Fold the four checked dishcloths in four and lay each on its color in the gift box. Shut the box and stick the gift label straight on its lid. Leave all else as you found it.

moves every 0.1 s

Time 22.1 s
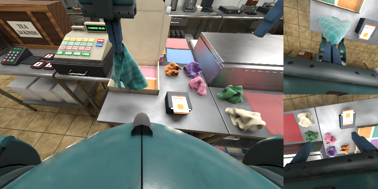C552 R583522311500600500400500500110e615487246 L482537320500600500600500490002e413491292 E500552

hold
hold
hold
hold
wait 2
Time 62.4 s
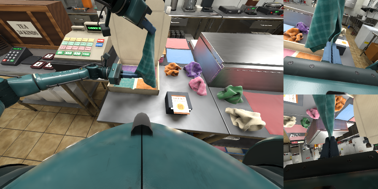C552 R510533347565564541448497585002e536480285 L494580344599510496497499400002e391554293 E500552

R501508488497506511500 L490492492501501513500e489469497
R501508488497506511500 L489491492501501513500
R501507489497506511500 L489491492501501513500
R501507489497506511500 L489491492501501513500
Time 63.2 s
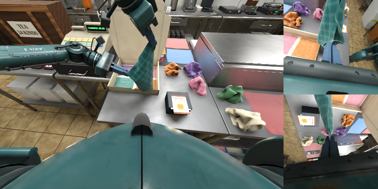C552 R510540337546585526466490593002e549478287 L484572337588547496495501400002e384529288 E500552

R500507489497506511500 L488492492501500513500
R501506489497506511500 L489491492501501513500
R500507489497506511500e517497498 L489491492500501513500
R500507489497506511500 L488491492500501513500
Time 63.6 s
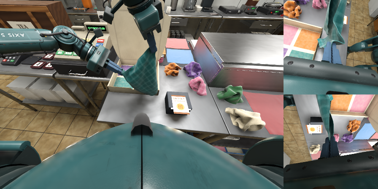C552 R510543332533593518476490596002e556478287 L479569334577563496494501400002e384519285 E500552

R500507490497506511500 L488491492501501513500
R500507490497506511500 L488491492501501513500e504477493
R500507490497506511500 L488490492500501513500e505476493
R499506490497506511500 L488489492501501513500
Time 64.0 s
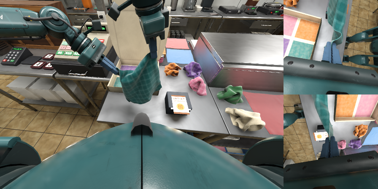C552 R511545329520597513485490598002e565478286 L474565331565576496493500400002e385509282 E500552

R498506490497506511500 L488489492501501513500e504485494
R499506490497506511500 L487490493500501513500e502490495
R499506490497506511500 L487490493500501513500
R499506490497506510500 L487489493501501513500
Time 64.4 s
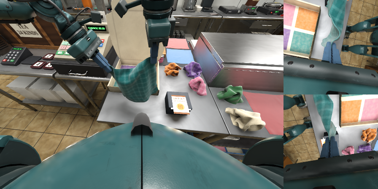C552 R510548324505600508495493600002e573480286 L469560328549587496492500400002e387503279 E500552

R499506489497506510500 L487489492501501513500
R499506489497506511500 L487489492501501513500
R499506489497506511500 L488489493501500513500
R499506490497506511500 L488489493500500513500
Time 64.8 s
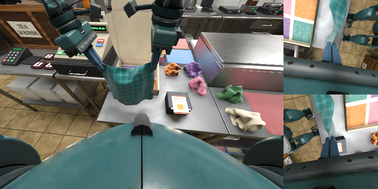C552 R509551319487599503506498600002e582482285 L462555324529596498491500400002e389496276 E500552

R499505491497505510500 L488490494500501512500
R500503494498503506500 L492493497500501507500
L497498499
L499500500500500500500
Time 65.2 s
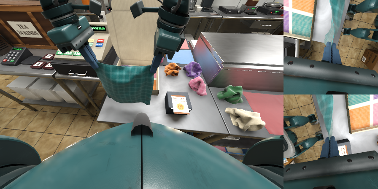C552 R509552317480598502510500599002e587484284 L460552323521598498490500400002e391493275 E500552

hold
R500500500
hold
hold
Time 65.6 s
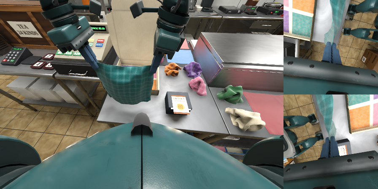C552 R509552317480598502510500599002e587484284 L460552323521598498491500400002e391493275 E500552

hold
hold
hold
hold
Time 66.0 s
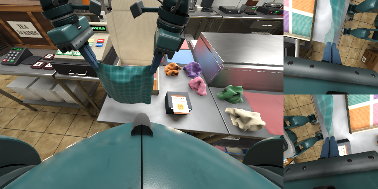C552 R509552317480598502510500600002e587484284 L460552323521598498490500400002e391493275 E500552

hold
hold
hold
hold
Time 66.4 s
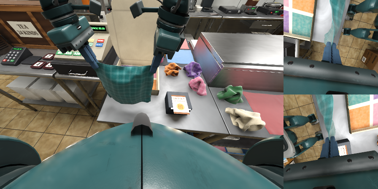C552 R509552317480598502510500600002e587484284 L460552323521598498491500400002e391493275 E500552

hold
hold
hold
hold
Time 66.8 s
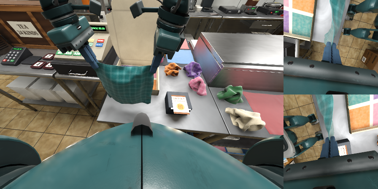C552 R509552317480598502510500600002e587484284 L460552323521598498491500400002e391493275 E500552

hold
hold
hold
hold
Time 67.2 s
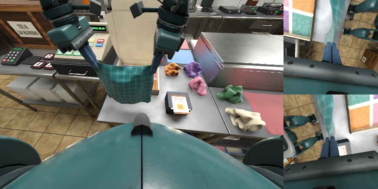C552 R509552317480598502510500600002e587484284 L460552323521598498490500400002e391493275 E500552

hold
hold
hold
hold
R497504489498500501500 L497505489498500500500
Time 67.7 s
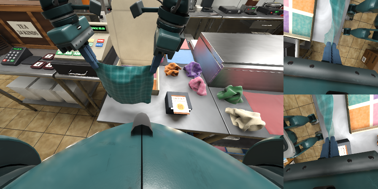C552 R509552317480598502510500600002e587484284 L460552323521598498490500400002e391493275 E500552

R494508478497500501500e498496497 L493509479496500500500
R491509474496501500500 L491509474495500501500e484514493
R491509474495501500500 L491508473495500501500e483518494
R492509475495500501500 L491509474495500500500
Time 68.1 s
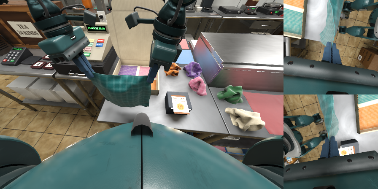C552 R506556307479598496511506599002e586483284 L456556313520598492491494401002e385498272 E500552

R494509475495500501500 L491509474495501500500
R493509474495500500500 L491509474495501501500
R492509474495500500500 L491509474495500501500
R492509475495500501500 L491508475495500501500
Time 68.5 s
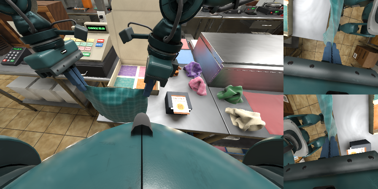C552 R503560296479597489511513599002e584483285 L452560301519597485490487401002e379503267 E500552

R493508476495500501500 L491509478495500500500e488517492
R496510484 L494511486496500500500e491516497
R499513493498500500500 L497514494
R501515498498500500500 L499515497498500501500
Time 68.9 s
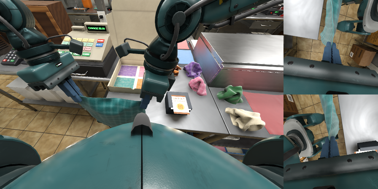C552 R501564289478596485510518598002e582483286 L450565295519596480490482402002e376509266 E500552

R501515499498500500500 L501515498
R500515498498500500500e495503505 L501515498499500500500
R500514499 L500515499498500500500
R500509507499500501500 L500510507498500500500
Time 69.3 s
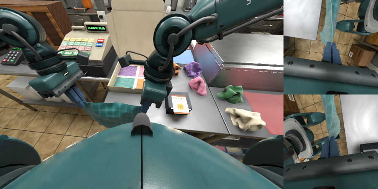C552 R501571288478596482510520597002e580485289 L450571294519596478491479403002e376511267 E500552

R501505515498500501500 L501505516498500500500
R502502519498500500500 L502502519
R502501519498500500500 L501502518499500500500
R502502518 L501502518498500500500e509495513
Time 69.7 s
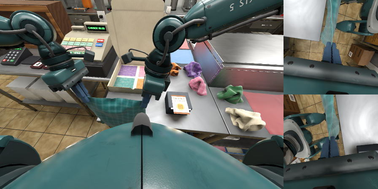C552 R502572295477595479510523597002e581489292 L450573301519595476490477403002e378510272 E500552

R502503519499500500500 L502502518e510494513
R502503519498500500500 L502502518499500501500e510495513
R501502518498500500500 L501503518499500500500e509498512
R500504517 L501504518499500500500
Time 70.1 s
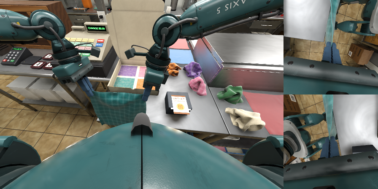C552 R502574303477595477510526596002e581493295 L451574309518595473491474404002e383508278 E500552

R500506517 L502505517
R502507517 L502507516
R503507517 L502507517
R503507517 L502507517
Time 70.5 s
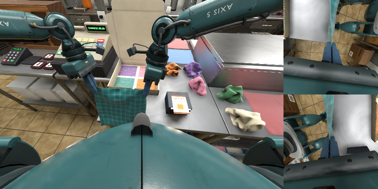C552 R503576311477595477510526596002e581497298 L452577316518594472491474404002e386509283 E500552

R503507517 L502506517
R502507517 L502506517
R501507517e496506505 L502507517
R501510516501500500500e495505505 L502510517501500500500
